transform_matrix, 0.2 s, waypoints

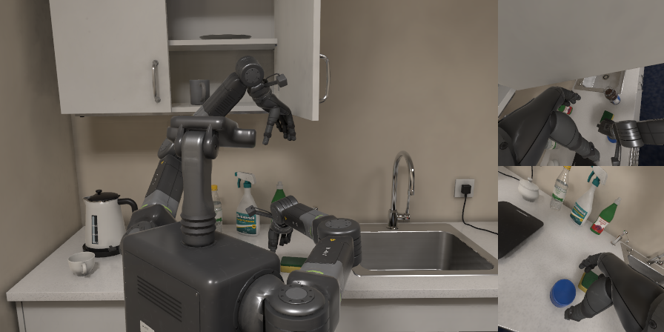R 513 286 1002, -4 14 -99, 75 66 6, 83, tips 15 -2 125, 24 96 126, 6 96 125, -10 40 66, -21 39 60. L 479 225 1388, 0 0 -100, -100 0 0, 96, tips 15 12 123, 21 -106 124, 4 -106 125, -13 -107 122, -28 -104 102. Camera -441 -596 1560, 68 70 -20, 72 -70 -2
right matrix: -0.662 0.748 -0.043 0.513 0.737 0.660 0.144 0.286 0.136 0.063 -0.989 1.002; gripper: 0.083; thumb: 0.015 -0.002 0.125; index: 0.024 0.096 0.126; middle: 0.006 0.096 0.125; ring: -0.010 0.040 0.066; little: -0.021 0.039 0.060
left matrix: 0.001 -1.000 -0.003 0.479 -1.000 -0.001 -0.003 0.225 0.003 0.003 -1.000 1.388; gripper: 0.096; thumb: 0.015 0.012 0.123; index: 0.021 -0.106 0.124; middle: 0.004 -0.106 0.125; ring: -0.013 -0.107 0.122; little: -0.028 -0.104 0.102

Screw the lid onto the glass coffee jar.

right matrix: -0.662 0.749 -0.043 0.512 0.737 0.660 0.143 0.292 0.136 0.063 -0.989 0.978; thumb: 0.015 -0.001 0.125
left matrix: 0.001 -1.000 -0.001 0.479 -1.000 -0.001 -0.002 0.224 0.002 0.001 -1.000 1.388
